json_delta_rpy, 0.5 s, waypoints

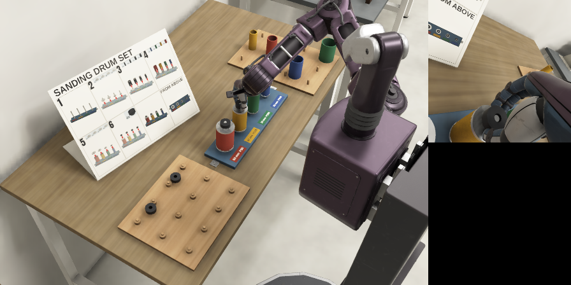R 473 -177 119, 0 1 -100, 83 -56 -1, 24, tips 12 21 104, 20 58 105, 6 57 105, -9 35 47, -18 35 43. Base. Camera -155 659 1107, 44 -50 -74, -75 -66 0

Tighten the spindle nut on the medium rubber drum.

{"arm": {"position": {"x": 0.6, "y": 0.2, "z": 0.4}, "rotation": {"roll": -0.4, "pitch": 0.1, "yaw": -6.3}, "grip": 0.12, "thumb": {"thumb_x": 5.0, "thumb_y": 17.8, "thumb_z": -5.0}, "index": {"index_x": -1.2, "index_y": -8.7, "index_z": -2.4}, "middle": {"middle_x": -0.7, "middle_y": -8.9, "middle_z": -2.9}, "ring": {"ring_x": 0.0, "ring_y": 1.0, "ring_z": 0.0}, "little": {"little_x": 0.4, "little_y": 0.0, "little_z": -0.1}}}
